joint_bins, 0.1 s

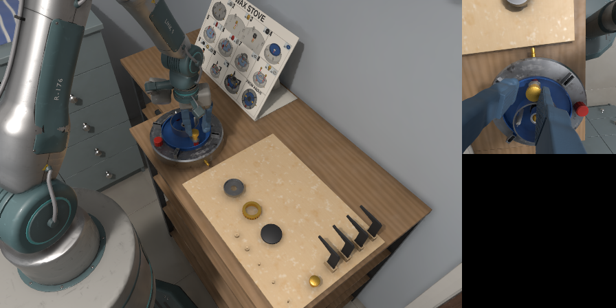R joints -16 34 120 0 26 -42, 471 130 120, 0 0 -100, -85 53 0, 31. Torso joints 247. Camera 70 -460 893, 43 45 -78, 72 -69 -1

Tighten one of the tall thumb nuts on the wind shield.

129 129 127 128 129 127 87 128
